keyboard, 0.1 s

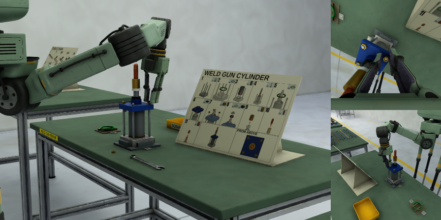R -53 233 1655, -14 99 2, 88 14 -46, 19. Base. Camera 408, 0 17 99, 100 0 0

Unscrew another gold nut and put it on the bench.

> d1 s1 k2 e12
